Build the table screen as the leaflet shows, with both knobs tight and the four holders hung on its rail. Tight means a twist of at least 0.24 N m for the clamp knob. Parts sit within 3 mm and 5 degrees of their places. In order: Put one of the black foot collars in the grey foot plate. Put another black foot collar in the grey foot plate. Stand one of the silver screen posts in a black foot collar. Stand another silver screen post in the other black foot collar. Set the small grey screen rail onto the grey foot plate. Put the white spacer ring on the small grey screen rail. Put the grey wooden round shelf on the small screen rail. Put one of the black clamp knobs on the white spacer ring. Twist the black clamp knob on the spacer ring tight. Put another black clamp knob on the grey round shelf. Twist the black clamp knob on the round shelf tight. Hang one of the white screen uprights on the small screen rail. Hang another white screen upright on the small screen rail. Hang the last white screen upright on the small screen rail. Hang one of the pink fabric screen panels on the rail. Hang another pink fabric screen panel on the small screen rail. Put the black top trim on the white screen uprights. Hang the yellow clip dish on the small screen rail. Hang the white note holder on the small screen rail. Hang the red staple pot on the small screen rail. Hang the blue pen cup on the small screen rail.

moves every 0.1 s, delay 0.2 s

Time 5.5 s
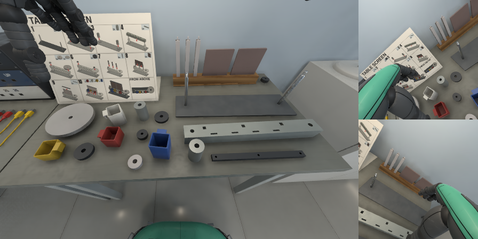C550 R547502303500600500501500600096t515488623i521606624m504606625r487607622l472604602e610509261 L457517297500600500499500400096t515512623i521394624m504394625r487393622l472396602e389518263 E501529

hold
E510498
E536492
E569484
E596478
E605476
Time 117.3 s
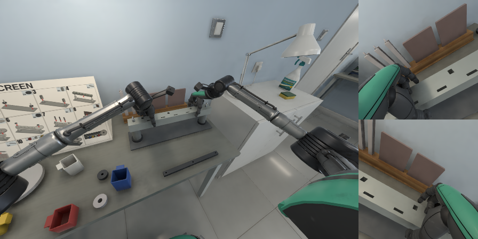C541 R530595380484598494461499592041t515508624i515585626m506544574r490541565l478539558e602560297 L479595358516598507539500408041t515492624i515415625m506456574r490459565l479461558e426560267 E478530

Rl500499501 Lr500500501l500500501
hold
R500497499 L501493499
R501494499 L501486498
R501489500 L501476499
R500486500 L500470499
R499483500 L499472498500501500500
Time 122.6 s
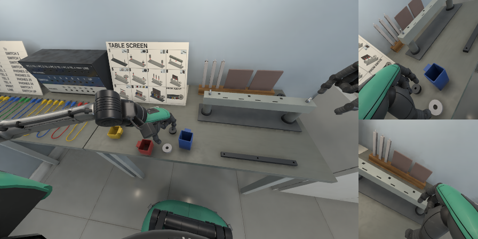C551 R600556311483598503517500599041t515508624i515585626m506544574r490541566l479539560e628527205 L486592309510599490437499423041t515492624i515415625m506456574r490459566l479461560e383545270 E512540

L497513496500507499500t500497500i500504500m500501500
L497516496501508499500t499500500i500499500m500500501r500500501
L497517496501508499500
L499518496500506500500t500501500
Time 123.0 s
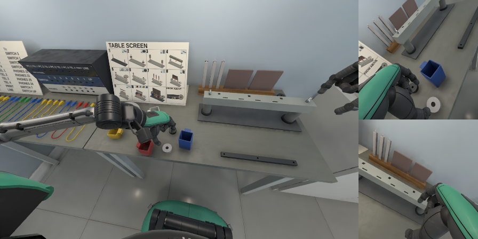C551 R600556311483598503517500599041t515508624i515585626m506544574r490541566l479539560e628527205 L485596308510599490431499428035t515488624i515419626m506457574r490460566l479461560e382544268 E512540

L500518498500503500500
L500519498
L500519499
L500518500
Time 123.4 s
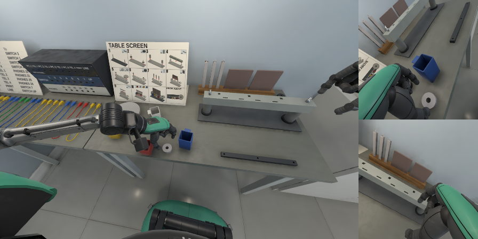C551 R600556311483598503517500599041t515508624i515585626m506544574r490541566l479539560e628527205 L484602306509599489425500434035t515488624i515419626m506457575r490460567l479461560e382545267 E512540

L500515500
L499511499
L499507500
L500503500
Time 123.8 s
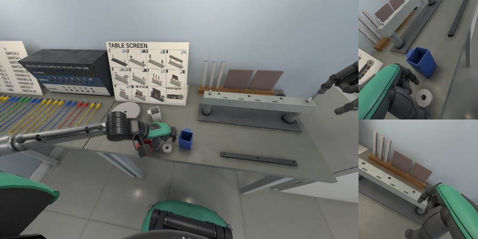C551 R600556311483598503517500599041t515508624i515585626m506544574r490541566l479539560e628527205 L484611306510599489425500434035t515488624i515419626m506456575r490460567l479461560e383548266 E512540

hold
hold
hold
hold
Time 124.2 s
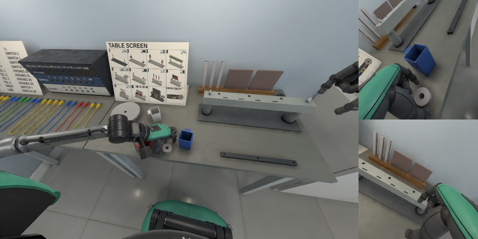C551 R600556311483598503517500599041t515508624i515585626m506544574r490541566l479539560e628527205 L484613306510599489425500434035t515488624i515419626m506456575r490460567l479461560e383548266 E512540

L499501500
hold
L499502499
L500501499
L500501500
L500501500
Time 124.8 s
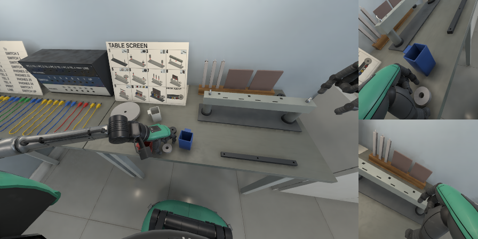C551 R600556311483598503517500599041t515508624i515585626m506544574r490541566l479539560e628527205 L484613306510599489425500434035t515488624i515419626m506456575r490460567l479461560e383548266 E512540

L500502500
hold
L500501500
L500501500
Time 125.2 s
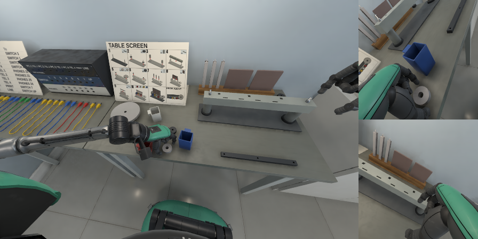C551 R600556311483598503517500599041t515508624i515585626m506544574r490541566l479539560e628527205 L484614306510599489425500434035t515488624i515419625m506456575r490460567l479461560e383549266 E512540

L500501500
L500501500
L500501500
hold
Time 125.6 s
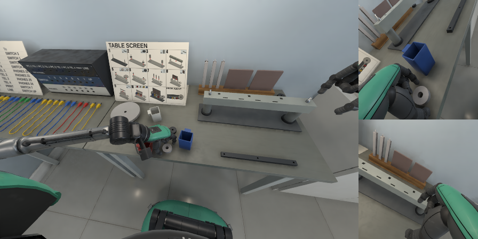C551 R600556311483598503517500599041t515508624i515585626m506544574r490541566l479539560e628527205 L484614306510599489425500434035t515488624i515419626m506456575r490460567l479461560e383549266 E512540

hold
L500500500
Lt500499500
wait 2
Lt501499500
hold
Lt500495500i500505500
Lt500495500
Li500505500
Lt500496500i500505500
Lt500496500i500505500
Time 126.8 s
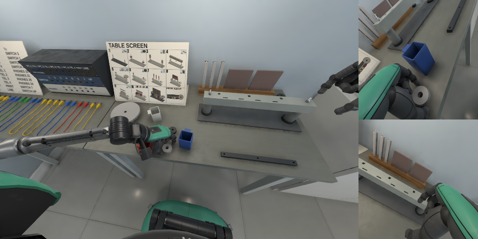C551 R600556311483598503517500599041t515508624i515585626m506544574r490541566l479539560e628527205 L484614306509599489425500434031t515486624i515422626m506456575r490460567l479461560e383549266 E512540

Lt500496500i500505500
Lt500495500i500506500
Lt500495500i500506500
Lt500495500i500506500
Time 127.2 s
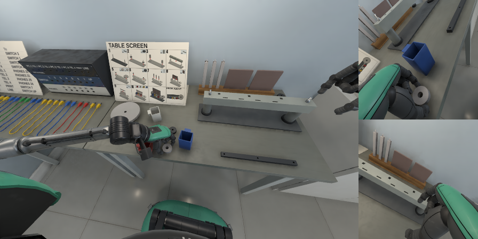C551 R600556311483598503517500599041t515508624i515585626m506544574r490541566l479539560e628527205 L484614306509599489425500434026t515483625i515427626m506456575r490460567l479461560e383549266 E512540

Lt500497499i500503499m500500499r500500499
Lt500492499i501508498m500500498r500500498l500500499
Lt501487497i502512496m500500497r500500497l501500497
Lt501486498i502512497m500500497r500500497
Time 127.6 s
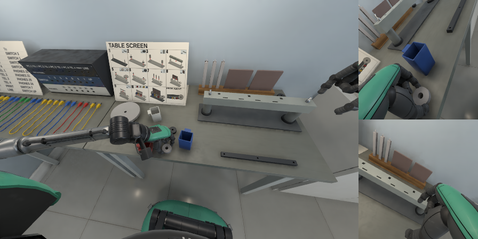C551 R600556311483598503517500599041t515508624i515585626m506544574r490541566l479539560e628527205 L484614306510599489425500434022t515481625i515431626m506456575r490460566l479461560e383549266 E512540

Lt501485497i501512497m500500497r500500497l501500497
Lm500500497r500500497
Lm500500497r500500497l500500498
Li502513497m500500497r500500497l500500498
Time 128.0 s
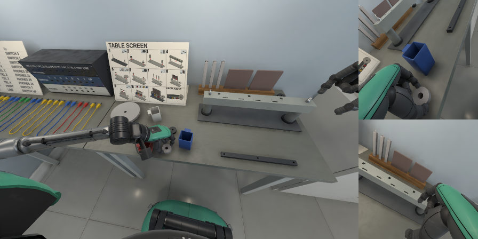C551 R600556311483598503517500599041t515508624i515585626m506544574r490541566l479539560e628527205 L484614306509599489425500434020t515480624i516433625m507456571r490460563l479461556e383549266 E512540

hold
Lm500500497r500499497l500499498
L500496500
L500489500m500500497l500499498
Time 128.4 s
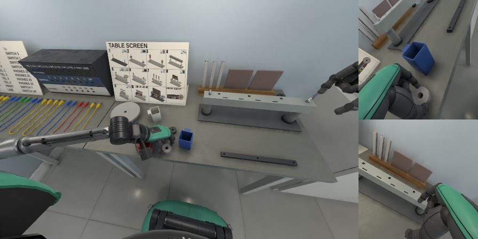C551 R600556311483598503517500599041t515508624i515585626m506544574r490541566l479539560e628527205 L484615306510599489425500434020t515480624i515432625m507456567r490460559l479461554e383549266 E512540

L500481500
L500475500m500499498r499499499l500499499
L500470503
L501465506
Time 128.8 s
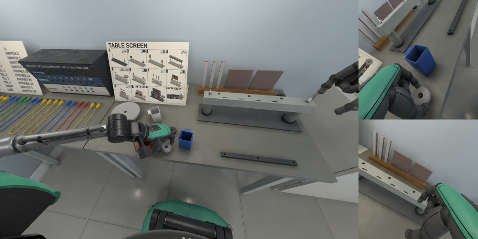C551 R600556311483598503517500599041t515508624i515585626m506544574r490541566l479539560e628527205 L484612306510599490425500434020t515479624i515432625m507456564r490459557l479459552e382547266 E512540

L504464510r500498499
L506465516
L508469520500499500500
L510474520500496500500
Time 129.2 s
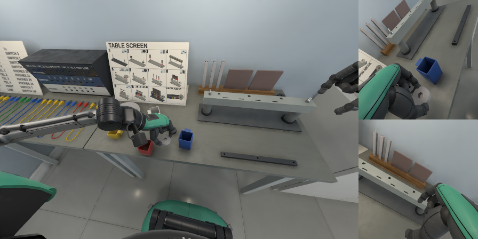C551 R600556311483598503517500599041t515508624i515585626m506544574r490541566l479539560e628527205 L485597308510599490425500434021t515479624i515432625m507455563r490458556l478458551e382544267 E512540

L513477518500494500500
L517478519500492500500
L520479519500492500500
L523480520500492500500
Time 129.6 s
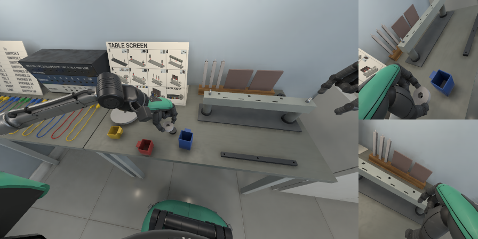C551 R600556311483598503517500599041t515508624i515585626m506544574r490541566l479539560e628527205 L488587315510599490427500431020t515479624i515432625m507455563r490457556l478458551e387547274 E512540

L526481521500491500500e530506530
L528482521500491500500
L529484521501491500500
L529486521501491500500
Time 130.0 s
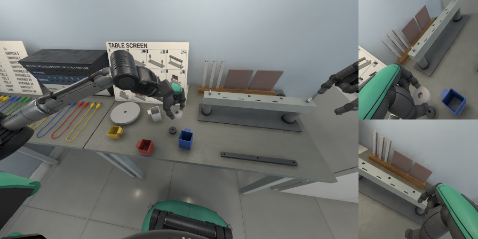C551 R600556311483598503517500599041t515508624i515585626m506544574r490541566l479539560e628527205 L496579323511599491436500424020t515479624i515432625m507455563r490457556l478458551e398551286 E512540

L530489522501491500500
L529491523500492500500
L528494524500492500500
L527497525501492500500
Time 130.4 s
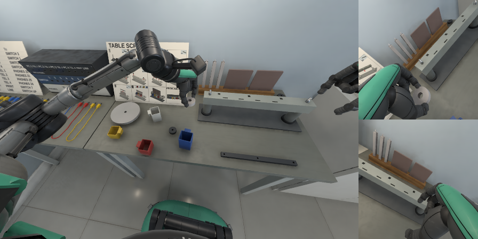C551 R600556311483598503517500599041t515508624i515585626m506544574r490541566l479539560e628527205 L510572334512599492447500415020t515479624i515432625m507455563r490457556l478458551e412552297 E512540

L526500526501492500500
L525503526501492500500
L523505525501492500500
L520506522501493499500
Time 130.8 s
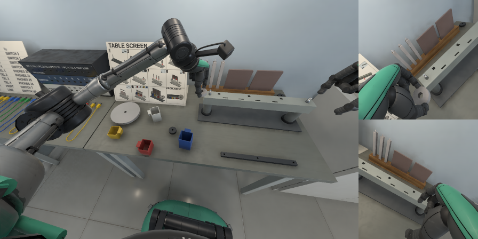C551 R600556311483598503517500599041t515508624i515585626m506544574r490541566l479539560e628527205 L521571344513599493457499410020t515479624i515432625m507455563r490457556l478458551e427551303 E512540

L516506518501495499500t500487498
L511506514501496499500e512497503
L506504509
hold
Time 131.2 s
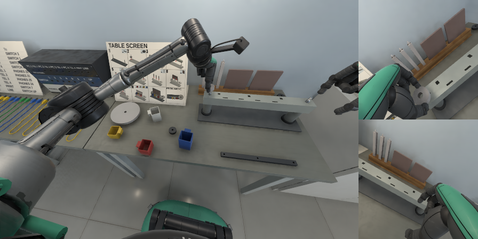C551 R600556311483598503517500599041t515508624i515585626m506544574r490541566l479539560e628527205 L530573353513599495466500406020t515479624i515432625m507455563r490457556l478458551e437551306 E512540

hold
hold
hold
L500500500
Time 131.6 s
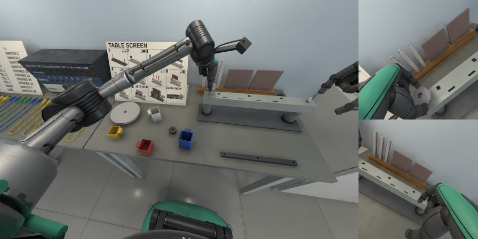C551 R600556311483598503517500599041t515508624i515585626m506544574r490541566l479539560e628527205 L531574356514599495468500405020t515479624i515432625m507455563r490457556l478458551e439550306 E512540

L501502501
L502503502
L502504502500500501500
L501505501
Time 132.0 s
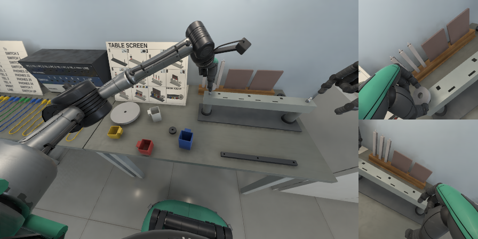C551 R600556311483598503517500599041t515508624i515585626m506544574r490541566l479539560e628527205 L532574356514599496468500405020t515479624i515432625m507455563r490457556l478458551e439550306 E512540

L500505500
L500506500
L500505500
L500506500
